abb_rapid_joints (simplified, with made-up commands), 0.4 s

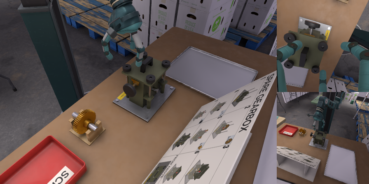R joints 76 3 111 10 -75 166, 189 -356 214, 0 0 -100, -49 87 0, 97, tips 0 -61 153, 47 27 153, -47 27 153. Torso joints 839. Base. Camera 120 -893 571, 14 69 -70, 98 -19 1
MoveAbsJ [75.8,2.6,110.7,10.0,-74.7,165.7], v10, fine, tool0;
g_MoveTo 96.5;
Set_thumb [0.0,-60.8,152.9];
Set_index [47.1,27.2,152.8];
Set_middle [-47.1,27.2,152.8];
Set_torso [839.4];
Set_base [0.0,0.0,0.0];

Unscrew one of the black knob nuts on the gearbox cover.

MoveAbsJ [75.6,2.1,108.3,8.9,-71.3,166.6], v40, fine, tool0;
g_MoveTo 65.9;
Set_thumb [0.0,-48.0,152.9];
Set_index [30.8,17.9,152.8];
Set_middle [-30.8,17.9,152.8];
Set_base [0.1,0.0,0.0];
